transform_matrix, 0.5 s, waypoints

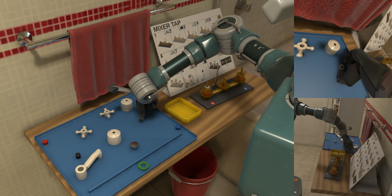R 570 -219 6, 0 0 -100, 47 -88 0, 16, tips 17 25 106, 17 69 107, 6 43 74, -10 40 66, -22 39 59. Base. Camera 49 486 698, 48 -67 -57, -81 -58 1
matrix: 0.882 0.471 -0.002 0.570 0.471 -0.882 0.000 -0.219 -0.002 -0.001 -1.000 0.006; gripper: 0.016; thumb: 0.017 0.025 0.106; index: 0.017 0.069 0.107; middle: 0.006 0.043 0.074; ring: -0.010 0.040 0.066; little: -0.022 0.039 0.059
base: 0.000 0.000 0.000

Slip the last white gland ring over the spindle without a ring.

matrix: 0.882 0.470 -0.001 0.570 0.470 -0.882 0.000 -0.219 -0.001 0.000 -1.000 0.001; gripper: 0.015; thumb: 0.017 0.027 0.106; index: 0.017 0.067 0.107; middle: 0.006 0.044 0.074
base: 0.000 0.000 0.001
